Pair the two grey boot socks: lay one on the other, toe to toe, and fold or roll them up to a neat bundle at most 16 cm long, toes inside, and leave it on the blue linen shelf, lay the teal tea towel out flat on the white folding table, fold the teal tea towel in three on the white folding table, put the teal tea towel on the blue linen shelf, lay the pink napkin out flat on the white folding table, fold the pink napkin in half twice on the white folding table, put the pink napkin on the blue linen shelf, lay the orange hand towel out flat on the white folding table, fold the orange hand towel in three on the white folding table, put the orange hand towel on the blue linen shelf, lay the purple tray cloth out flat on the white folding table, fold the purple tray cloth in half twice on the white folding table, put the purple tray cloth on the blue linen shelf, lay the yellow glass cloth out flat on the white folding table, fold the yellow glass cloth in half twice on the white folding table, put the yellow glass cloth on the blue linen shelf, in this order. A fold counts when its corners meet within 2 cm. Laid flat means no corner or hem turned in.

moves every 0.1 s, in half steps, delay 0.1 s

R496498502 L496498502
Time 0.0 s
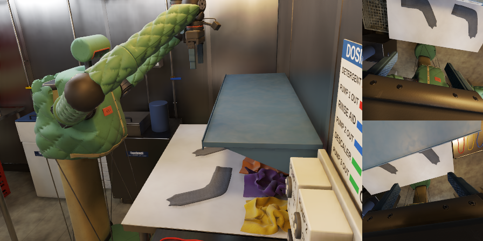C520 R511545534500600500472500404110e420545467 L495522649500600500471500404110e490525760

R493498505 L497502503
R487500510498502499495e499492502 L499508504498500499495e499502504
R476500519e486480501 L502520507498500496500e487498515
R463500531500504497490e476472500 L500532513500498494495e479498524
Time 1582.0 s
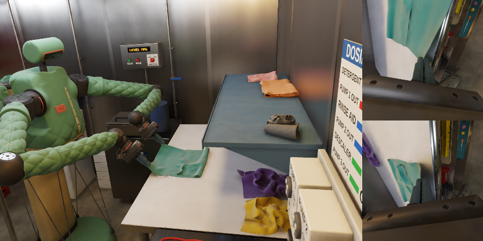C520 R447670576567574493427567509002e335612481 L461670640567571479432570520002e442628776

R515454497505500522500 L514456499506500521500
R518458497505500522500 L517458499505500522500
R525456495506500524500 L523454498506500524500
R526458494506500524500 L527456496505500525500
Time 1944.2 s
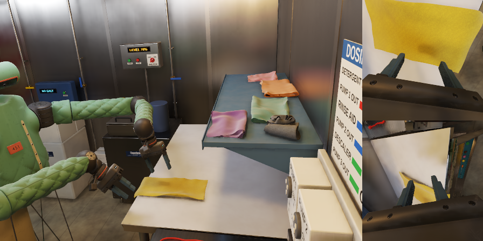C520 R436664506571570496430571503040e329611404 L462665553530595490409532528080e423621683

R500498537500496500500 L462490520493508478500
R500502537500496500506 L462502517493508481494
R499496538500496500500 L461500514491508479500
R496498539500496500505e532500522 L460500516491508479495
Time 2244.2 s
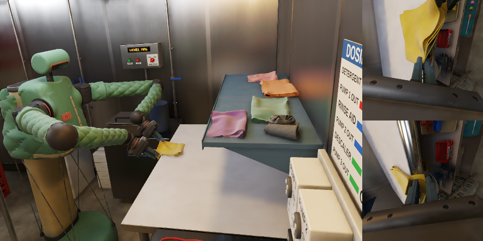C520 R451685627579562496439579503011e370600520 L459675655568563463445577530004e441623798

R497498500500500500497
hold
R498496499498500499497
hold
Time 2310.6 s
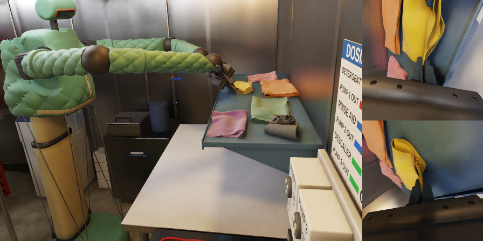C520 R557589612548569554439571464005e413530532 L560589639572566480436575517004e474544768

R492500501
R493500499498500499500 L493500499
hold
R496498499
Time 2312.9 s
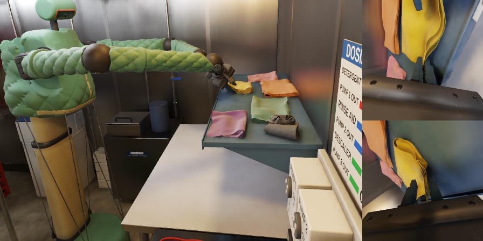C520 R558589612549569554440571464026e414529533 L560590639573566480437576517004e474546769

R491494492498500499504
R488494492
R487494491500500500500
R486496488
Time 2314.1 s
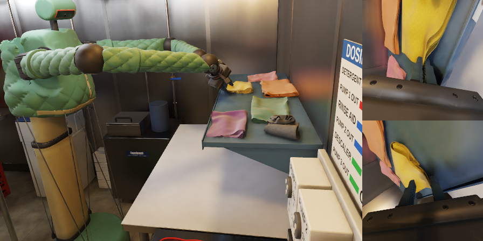C520 R553589607549569554440571463033e409528527 L559590639573566480437576517004e474546769

R488494492
R490492494
R491492492500500500503
R491488492
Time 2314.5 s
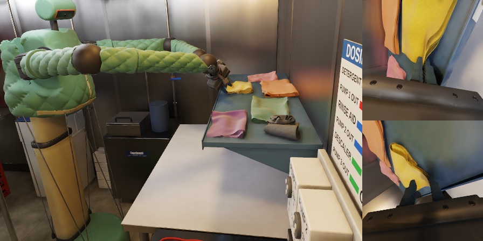C520 R551588605549569554440571463030e407528525 L559590639573566480437576517004e474546769

R491486492500500500505
R489484491
R489484491498500499503
R489480491
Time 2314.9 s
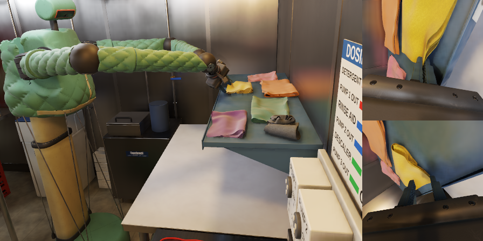C520 R550586603549569554440571463035e405527524 L559590639573566480437576517004e474546769

R488476492500500500505
R489470491
R489464488500500500505e509500508
R489464488
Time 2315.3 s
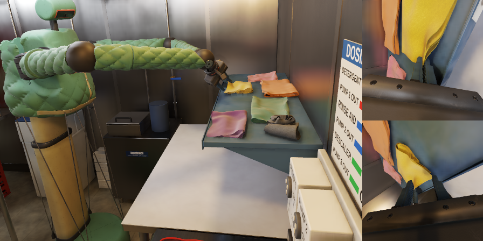C520 R548582601549569554440571463043e403525522 L559590639573566480437576517004e474546769

R489464491
R491474492
R494480495
R496490499
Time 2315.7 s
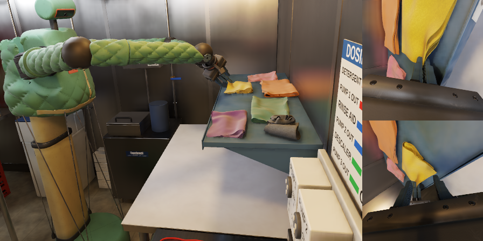C520 R546575599549569554440571463048e401521520 L559590639573566480437576517004e474545769

R497494500500500500505
L497496500
R496496502500500500497
hold
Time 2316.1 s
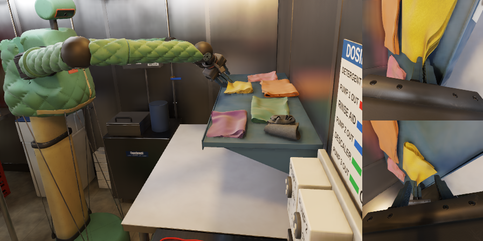C520 R546574599549569554440571463053e401521520 L560590639573566480437576517004e474545769

hold
hold
L497498500
L497500500
L497502500
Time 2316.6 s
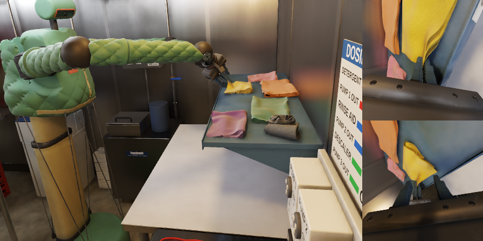C520 R546574599549569554440571463050e401521520 L559590639573566480437576517004e474545769

L500502500
L498502499
L497500500500500500514
L500496500500500500505
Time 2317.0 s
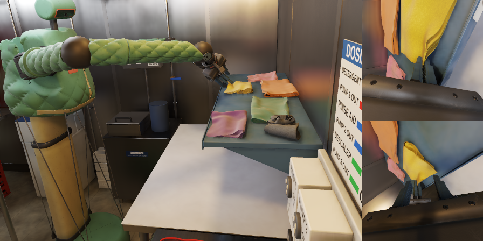C520 R546574599549569554440571463050e401521520 L560591639573565480437576517004e474546769

L503492500500500500518
L503488497
L503486497500500500520
L504486498
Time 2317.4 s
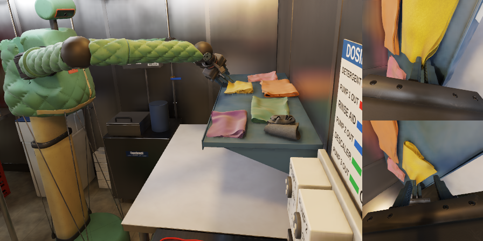C520 R546574599549569554440571463050e401521520 L561590638573566480437576517010e474546768

L503488500
L496492502
L489496504
L481496507
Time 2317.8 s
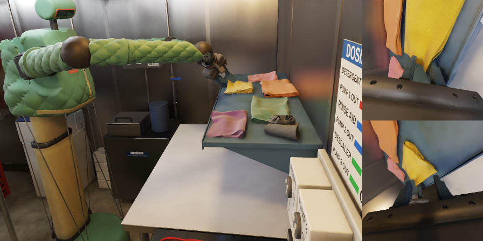C520 R546574599549569554440571463050e401521520 L561588638573566480437575517030e474545768

L475494508
L474494506e502500491
L476494506500500500504
L478494505
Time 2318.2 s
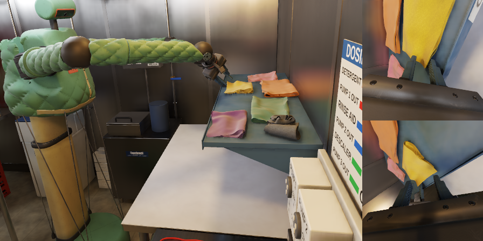C520 R546574599549569554440571463050e401520520 L557588639573566480437576517030e474544770

L480496504500500500503
L485490505
L485488505
L483486504
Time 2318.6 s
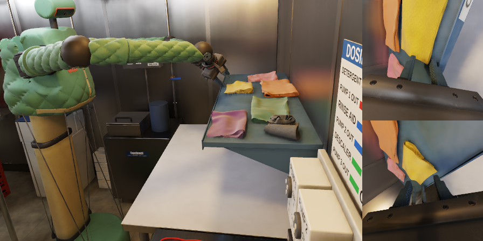C520 R546574599549569554440571463050e401520520 L554587641573565480437576517034e473544772

L483484504500500500505
L483480504
L485474505500500500509
L485468505
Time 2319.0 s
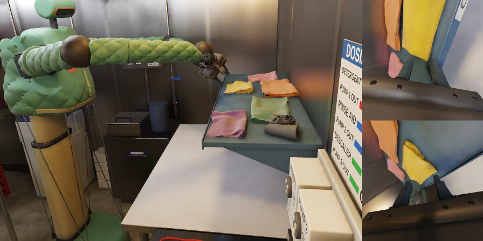C520 R546574599549569554440571463050e401520520 L551584641573565480437576517039e473543774

L485466503502500501505
L486464501
L489464501500500500500
L490472502
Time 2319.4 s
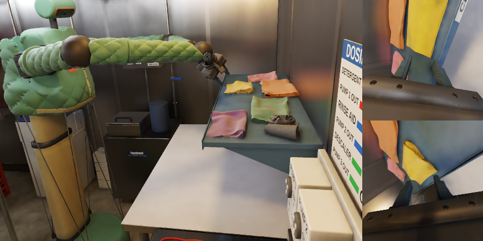C520 R546574599549569554440571463050e401520520 L548578642573566480436575517048e472540775

L492480501e502492486
L494486500
L497492500500500500505
hold
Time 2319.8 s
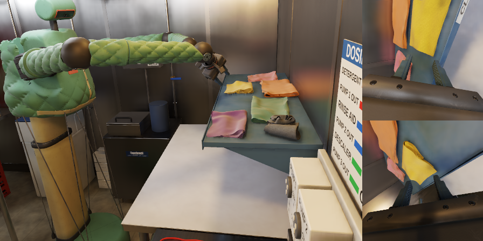C520 R546575599549569554440571463050e401522520 L547574642573566480436575517048e472537776

hold
L496498502500500500497
hold
L496496499
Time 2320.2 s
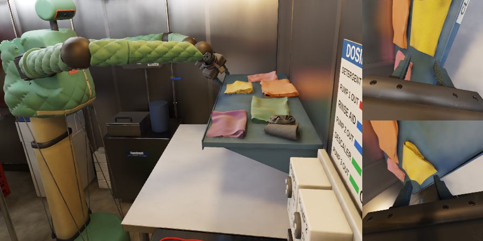C520 R546574599549569554440571463050e401521520 L547574643573566480436575517051e472537776

hold
hold
R493498499498502499505 L494498500
R487498500500506497506 L492498501501504498506
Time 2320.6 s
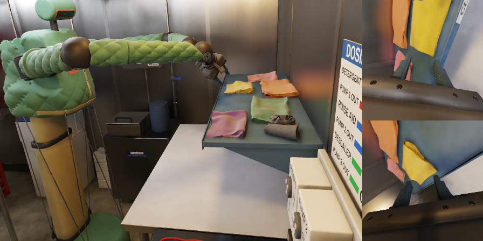C520 R546574599549569554440571463050e401521520 L547574642573566480436575517050e472537776

R480498499500512497500 L486498501500506497500
R474498499498516496508 L480500502500508497511
R469500500498520493500 L477504502500512497500
R467502501498522493505 L479506503498514496505
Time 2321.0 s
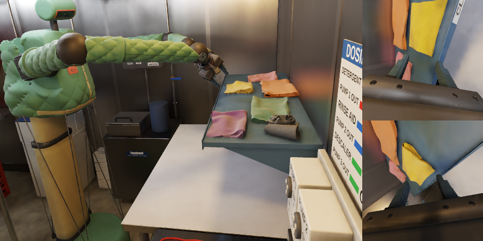C520 R543575598554568549439572468062e397516518 L545574642573565477438576519061e471537778

R468504504498524493500 L477506502498514496500
R471504504497522495503 L477506502498514496504
R475504502497522495500e512434539 L480508502498514496500
R477506502497522495503e514456533 L482510500500514497503
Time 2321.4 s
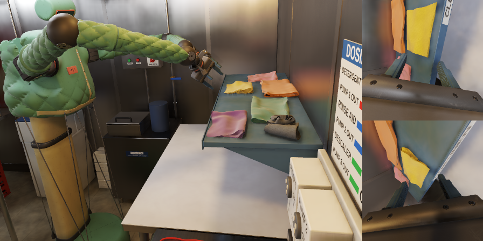C520 R537576598565565539438575477070e393499520 L540576643572562469443578525070e469540783

R480510504497520495500e515498516 L484510494498516499500
R483516501497522495503e515544492 L484512491497518497500
R484520497498522496500 L486518488498518496500
R483522496497524495500 L485522484498520496505
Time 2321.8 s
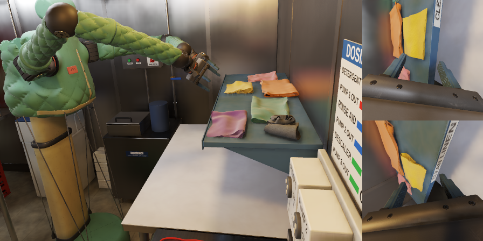C520 R533579599573563526439577485076e392495522 L537579642569560460448580530073e468542787

R484522500497524495500 L483524486498522496500
R485522503497522495503 L482522490495522496500
R488520505497520495500 L485520493495518496500
R488520505497518495500 L488520495497516497500
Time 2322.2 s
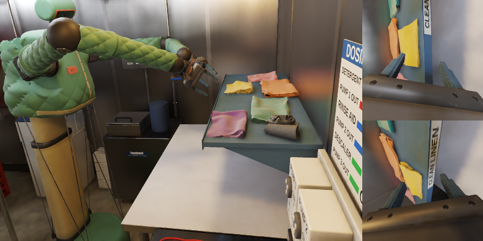C520 R530584598579561512439579494079e393506518 L535584639564558449455582537078e466545790

R490516505497514497500 L492514494498512499500
R494508500497508497500 L494508492498508499505
R496502499 L494504492
R494500498500502500504 L495500496500502500500
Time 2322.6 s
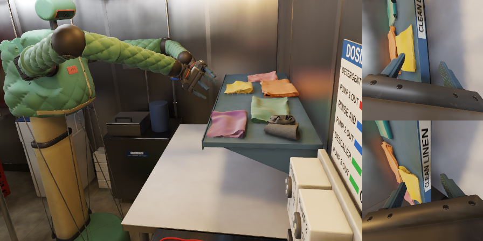C520 R529588600581559502441581498079e396511518 L533588638560556442460583539078e465548791

L494496498500502500497
L496496499
R497496500501500498497
hold
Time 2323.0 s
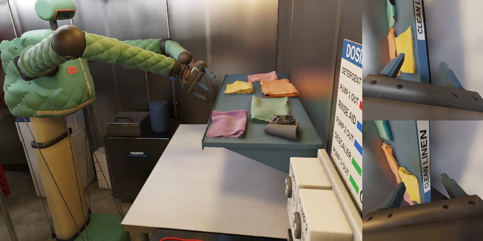C520 R529588599581559501441581498083e396511518 L533588638559556441461583539080e465548792

R497498497
hold
hold
hold
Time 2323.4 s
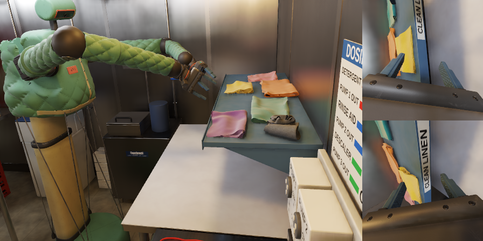C520 R529588599581558502442581499080e396512518 L533588638559556441461583539080e465548792

hold
R490498499 L492496503502498501500
R481498497499500502503 L488498508502496501503
R470500492e498498499 L478498513e501500498
R461500490500500503506 L469498521502494501506
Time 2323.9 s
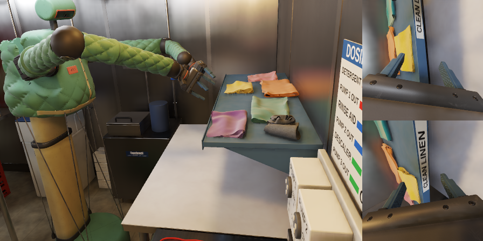C520 R527588599581559501441581498083e395512517 L532589639559556443459583539080e465548792

R448502487 L463498529502492501500
R438502484500500503504 L457502535502492501504
R431502486499498504500e473502479 L453504536503490503500
R425502489499500504505 L449506538503488503505
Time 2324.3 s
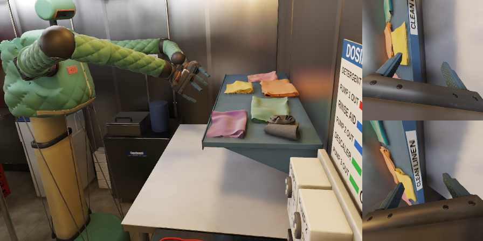C520 R515589596580561502439580498090e388511512 L524589646562558447456582538090e462548798

R419502487500500503500e465500476 L448506540503488503500
R414504484500500506504 L445506545505488504504
R415504483 L444502544505488504500
R418506482499500504504e457508474 L444502544502488504504e487500521
